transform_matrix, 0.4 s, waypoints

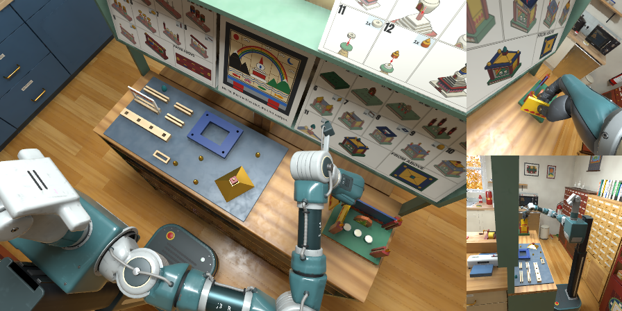R 521 -444 244, 16 4 -99, 30 -95 1, 0, tips 15 37 124, 25 51 126, 6 53 125, -10 43 56, -22 42 51. Base. Camera 183 -367 1027, 30 26 -92, 57 -82 -5
matrix: 0.940 0.302 0.159 0.521 0.300 -0.953 0.038 -0.444 0.163 0.012 -0.987 0.244; gripper: 0.000; thumb: 0.015 0.037 0.124; index: 0.025 0.051 0.126; middle: 0.006 0.053 0.125; ring: -0.010 0.043 0.056; little: -0.022 0.042 0.051
base: 0.000 0.000 0.000

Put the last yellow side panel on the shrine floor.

matrix: 0.983 0.085 0.161 0.525 0.087 -0.996 -0.006 -0.568 0.160 0.020 -0.987 0.260; thumb: 0.018 0.049 0.120; index: 0.023 0.046 0.124; middle: 0.006 0.048 0.123; little: -0.021 0.040 0.052
base: 0.000 0.001 0.000
